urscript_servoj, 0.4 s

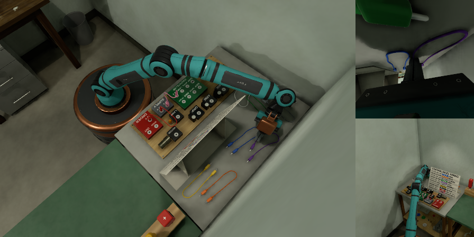R joints -39 47 53 -46 94 108, 923 482 5, 29 -68 -67, 92 40 0, 1. Camera 1059 23 1019, -39 18 -90, 55 84 -7
servoj([-0.6721, 0.8242, 0.9321, -0.8029, 1.6354, 1.8880])
rq_move(252)

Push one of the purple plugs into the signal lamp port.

servoj([-0.6735, 0.8261, 0.9285, -0.8029, 1.6386, 1.8867])
rq_move(203)
